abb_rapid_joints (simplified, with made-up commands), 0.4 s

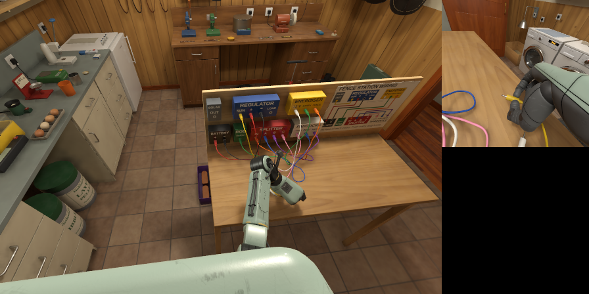R joints -72 23 75 -45 -100 125, 415 477 38, 34 24 -91, 60 -80 2, 0, tips 23 41 128, 25 67 131, 8 54 78, -14 51 69. Torso joints 729. Base. Head 83 48. Camera 39 79 847, 8 66 -74, 99 -12 0
MoveAbsJ [-71.7,23.1,75.2,-44.9,-100.5,125.3], v10, fine, tool0;
g_MoveTo 0.3;
Set_thumb [22.7,41.0,128.1];
Set_index [25.2,67.1,130.9];
Set_middle [8.2,53.8,78.0];
Set_ring [-13.6,50.9,69.2];
Set_torso [728.7];
Set_base [0.0,0.0,0.0];
Set_head [83.2,48.0];

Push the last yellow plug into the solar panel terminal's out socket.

MoveAbsJ [-72.7,16.6,89.2,-43.8,-96.9,110.7], v150, fine, tool0;
g_MoveTo 0.1;
Set_thumb [23.3,44.5,126.8];
Set_index [25.7,63.8,129.3];
Set_middle [8.2,53.7,78.1];
Set_ring [-13.7,50.9,68.9];
